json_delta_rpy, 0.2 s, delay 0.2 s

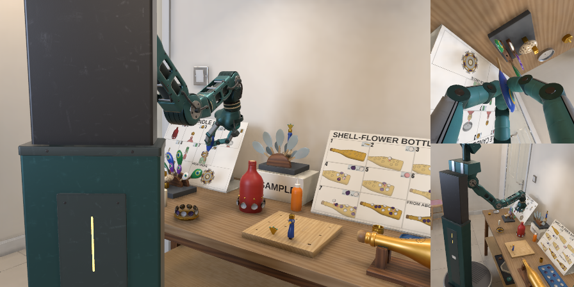R 566 -244 209, 40 46 -79, 10 84 54, 3, tips 0 -7 150, 13 8 152, -6 4 151. Base. Camera -810 -168 424, 99 -6 -16, -6 -100 2

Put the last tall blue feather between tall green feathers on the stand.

{"arm": {"position": {"x": 18.1, "y": 21.4, "z": -21.0}, "rotation": {"roll": 1.7, "pitch": -1.1, "yaw": -0.5}, "grip": 0.00}}
